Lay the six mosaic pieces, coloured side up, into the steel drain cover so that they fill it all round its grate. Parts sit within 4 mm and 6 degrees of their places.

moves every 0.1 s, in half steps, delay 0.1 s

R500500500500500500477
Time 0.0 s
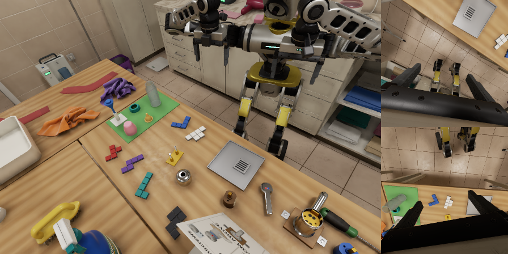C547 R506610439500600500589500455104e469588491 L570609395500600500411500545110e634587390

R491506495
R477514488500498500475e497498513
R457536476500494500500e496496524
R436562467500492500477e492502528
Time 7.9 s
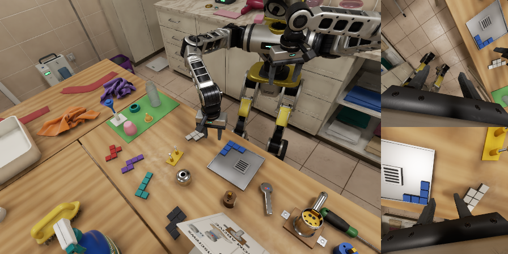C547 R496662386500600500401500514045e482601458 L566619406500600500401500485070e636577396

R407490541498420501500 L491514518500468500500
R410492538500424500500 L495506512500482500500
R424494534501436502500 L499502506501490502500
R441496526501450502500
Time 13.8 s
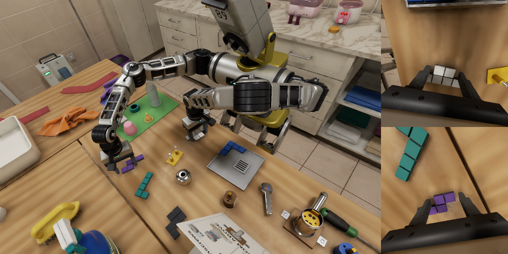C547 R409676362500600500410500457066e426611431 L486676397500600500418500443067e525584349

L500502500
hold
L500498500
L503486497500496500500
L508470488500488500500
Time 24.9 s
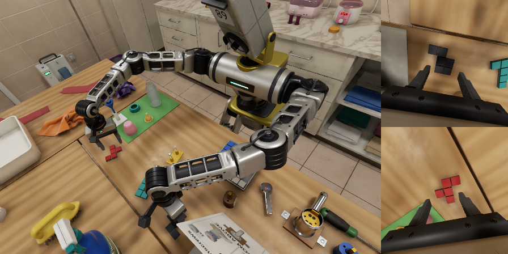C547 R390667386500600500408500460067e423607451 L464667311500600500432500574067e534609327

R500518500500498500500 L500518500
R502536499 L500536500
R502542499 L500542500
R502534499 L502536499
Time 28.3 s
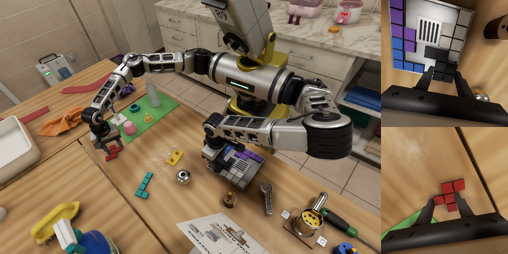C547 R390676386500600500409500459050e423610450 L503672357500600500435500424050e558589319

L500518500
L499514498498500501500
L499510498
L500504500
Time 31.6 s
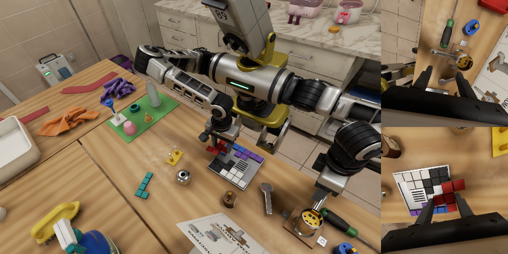C547 R515665366499600500421500562050e458584401 L571642313500600500435500424057e635614331

R525534495
R507522496500502500500
hold
hold
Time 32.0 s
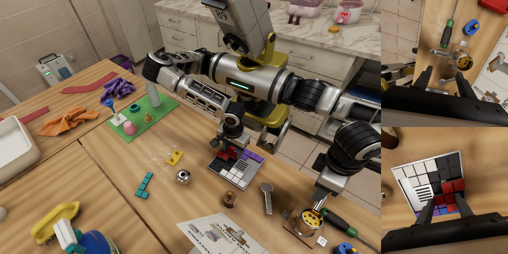C547 R519670366500600500423500564050e461586398 L571642313500600500435500424057e635614331

hold
R497506500
R498514501
R500518500500502500500
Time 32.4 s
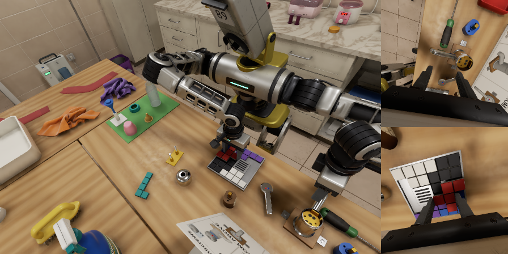C547 R518671366500600500423500564050e461587397 L571642313500600500435500424057e635614331

R500516500
R500512500
R500508500
R500504500
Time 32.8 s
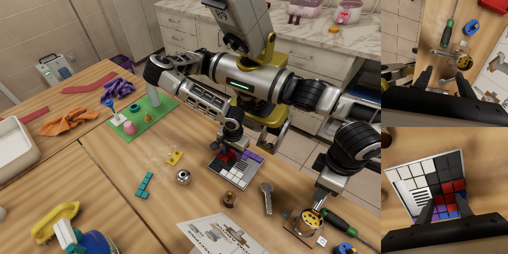C547 R518674366500600500424500565050e461588397 L571642313500600500435500424057e635614331

hold
hold
R500502500500500500514
R500502500500500500507
hold
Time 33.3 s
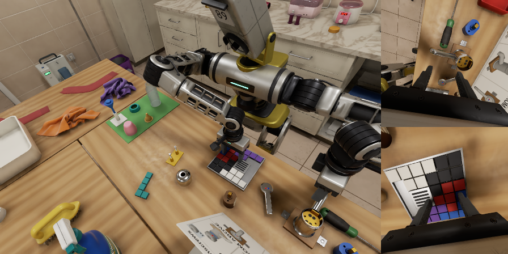C547 R518674366500600500424500565062e461588396 L571642313500600500435500424057e635614331

hold
R499492498
R496476498
R472458492499496498495
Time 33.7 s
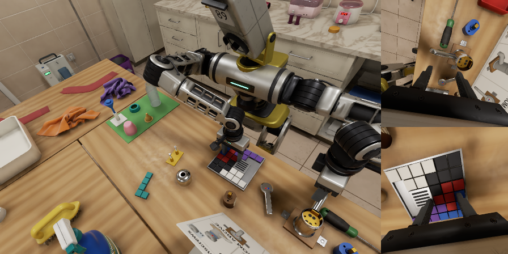C547 R517671365500600500424500565052e461587397 L571642313500600500435500424057e635614331

R432450481500492500500
R399454472500490500494
R382466468500488500500
R374476464500486500495
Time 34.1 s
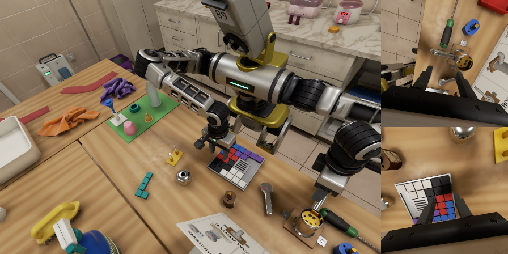C547 R496662360500600500419500558041e448586408 L571642313500600500435500424057e635614331

R373484463500486500500
R373488463498486501500
R373494465500486503500e469516531
R373498465500486503500
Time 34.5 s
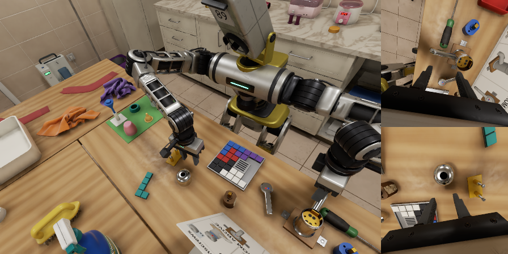C547 R468660353500600500413500550041e439591417 L571642313500600500435500424057e635614331

R373500463500486500500
R374506464500486500500
R377512464498486501500
R391518468500488503500
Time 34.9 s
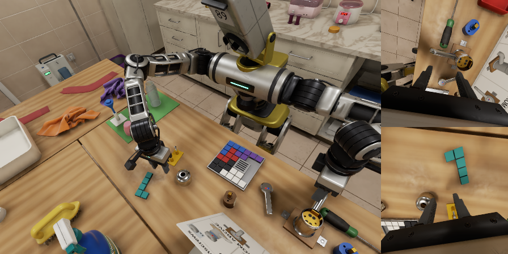C547 R441661346501600500409501541041e435597418 L571642313500600500435500424057e635614331

R410524473500490503500
R441528482498492501500
R471526490498496501500
R491518495
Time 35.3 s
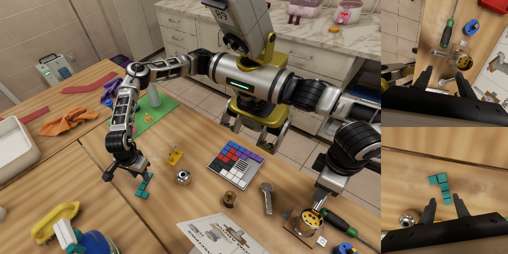C547 R430667343500600500407500537041e435603415 L571642313500600500435500424057e635614331

hold
R502502499
hold
hold
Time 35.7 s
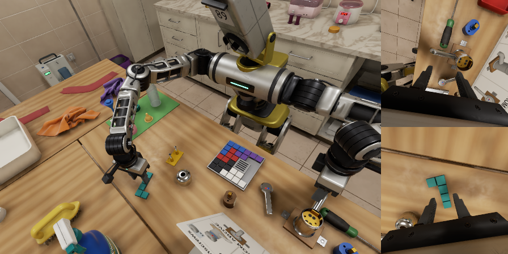C547 R430667343500600500407500537041e436604415 L571642313500600500435500424057e635614331

hold
R500518500
R500536500
R501542502
R503534500
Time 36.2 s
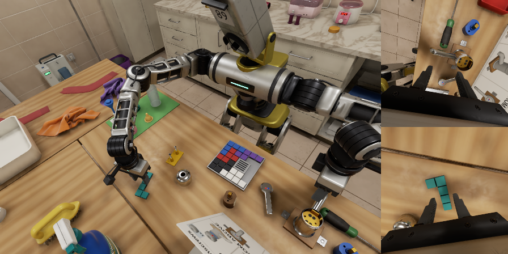C547 R430672343500600500407500537041e435606414 L571642313500600500435500424057e635614331

R500524500
R500514500500500500475
R500506500
hold
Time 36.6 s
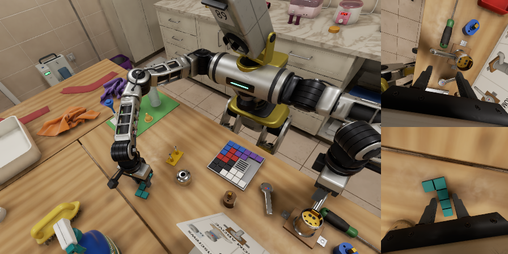C547 R430676343500600500407500537024e435608414 L571642313500600500435500424057e635614331

hold
R500500500
R503486500500498500490
R508466501500494500500
R533442502500474500500
R561432504500452500500e507456505
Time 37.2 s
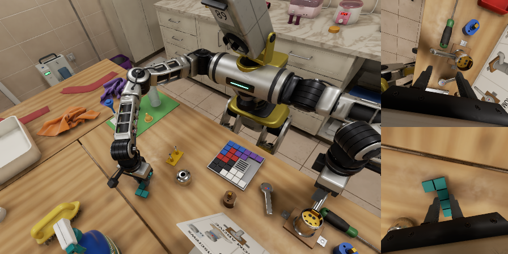C547 R432672343500600500406500533024e435605415 L571642313500600500435500424057e635614331

R585438505500434500500
R597454508500424500500
R603468508500418500500
R606474508500418500500
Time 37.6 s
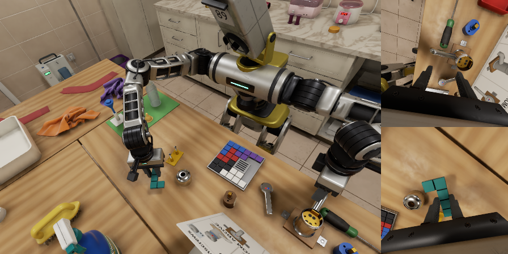C547 R450660344500600500401500483024e437598415 L571642313500600500435500424057e635614331

R607480507502418499500
R607486507502418499500
R607490507500416500500
R606494508500416500500e533492468
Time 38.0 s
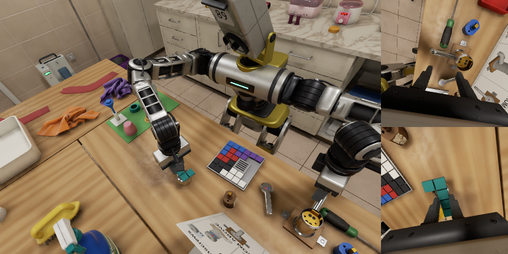C547 R473656345500600500429500429024e442596409 L571642313500600500435500424057e635614331

R606496508500418500500
R606498508502418499500
R606504508502416499500
R606508508499416498500
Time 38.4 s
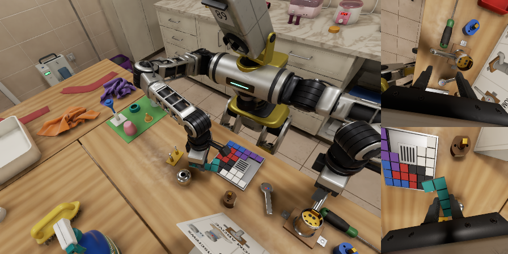C547 R496656346500600500484500401024e451596400 L571642313500600500435500424057e635614331

R607512507499418498500
R606516508500418500500
R602524507500420500500
R594532507499426498500
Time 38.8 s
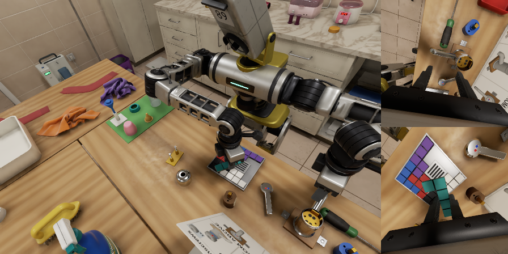C547 R521660348499600500551501414024e464600390 L571642313500600500435500424057e635614331

R575540506499440498500
R554544505500458500500
R528536503500478500500
R511526501500492500500
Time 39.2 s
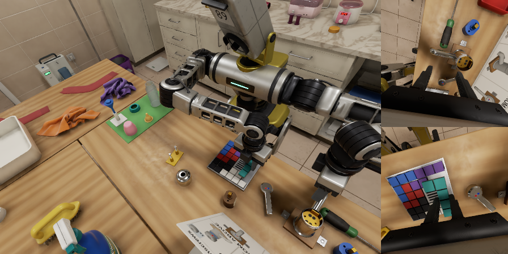C547 R533668349500600500576500435024e472605385 L571642313500600500435500424057e635614331

R502514499
hold
R500500500
hold
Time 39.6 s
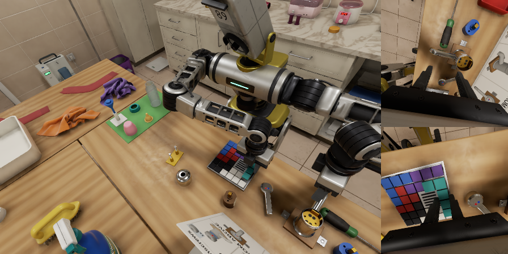C547 R534670348500600500576500435024e472606385 L571642313500600500435500424057e635614331

hold
R498506501
R498514501
R500516500
R500516500
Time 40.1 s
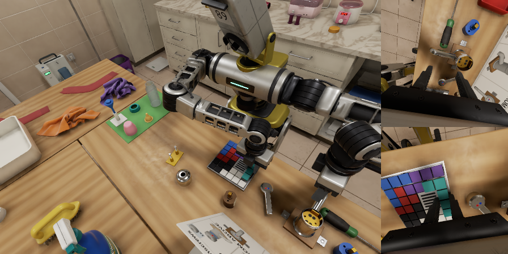C547 R534673349500600500576500435024e472607385 L571642313500600500435500424057e635614331

R500512500
R500508500
R500504500
hold
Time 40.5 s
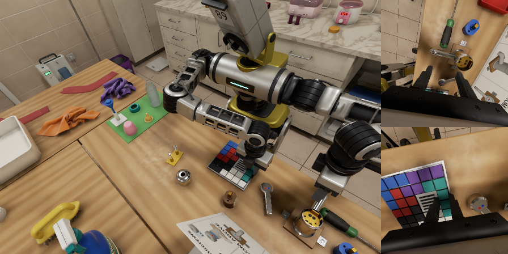C547 R534674349500600500576500435024e472608385 L571642313500600500435500424057e635614331

hold
R500500500499500498515
R500500500499500498507
hold
hold
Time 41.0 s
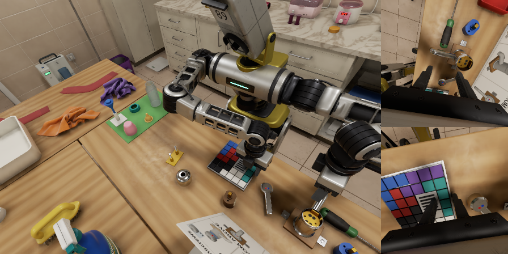C547 R534674349500600500576500435031e472608385 L571642313500600500435500424057e635614331

R500498500
R500486500
R500468500500500500507
R501440502
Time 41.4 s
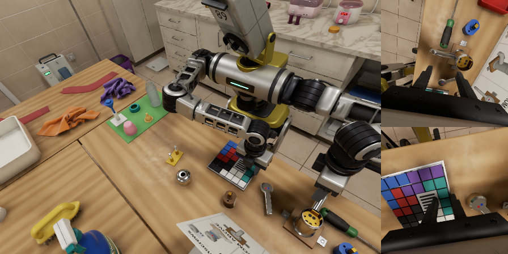C547 R534671349500600500576499435038e472607385 L571642313500600500435500424057e635614331

R501418502500500500507
R503416503e505454509
R504430505e506460508
R504452505
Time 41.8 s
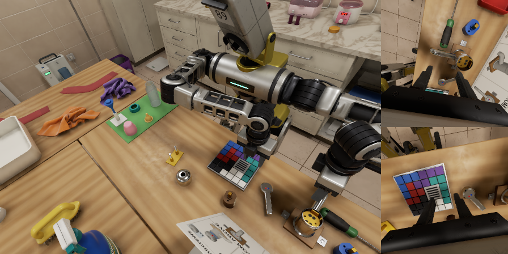C547 R534655349500600499576499435045e472598387 L571642313500600500435500424057e635614331

R504472505
R503488503
hold
R500500500
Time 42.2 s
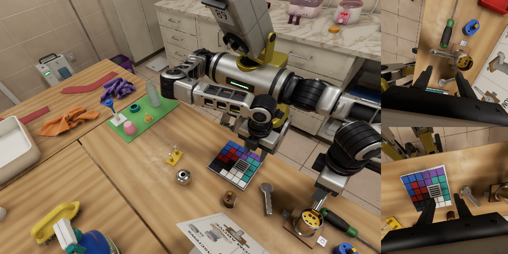C547 R535651350500600500576499435045e473596387 L571642313500600500435500424057e635614331

hold
hold
hold
hold
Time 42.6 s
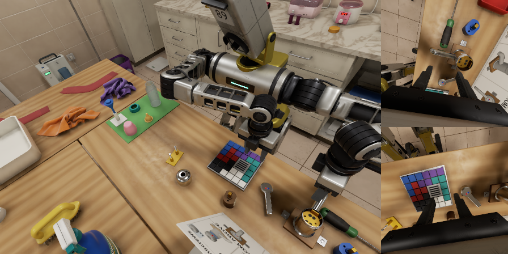C547 R535651350500600500576500435045e473596387 L571642313500600500435500424057e635614331

hold
hold
hold
hold
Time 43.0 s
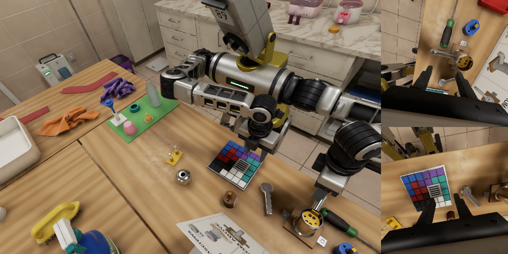C547 R535651350500600500576499435045e473596387 L571642313500600500435500424057e635614331

done
